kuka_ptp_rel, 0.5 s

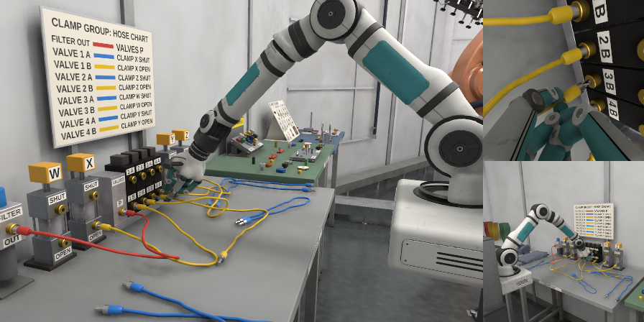R joints 6 39 95 33 15 27, 771 -43 65, 56 8 -82, 39 -91 18, 15, tips 0 -14 149, -20 7 93, 16 21 146, -5 2 148, 12 4 124. Torso joints 670. Base. Camera 159 806 393, 40 -89 -22, -91 -41 1

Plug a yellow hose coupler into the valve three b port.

PTP_REL {A1 -0.11, A2 0.64, A3 -1.09, A4 -1.10, A5 0.33, A6 1.22}
GRIP(0.0)
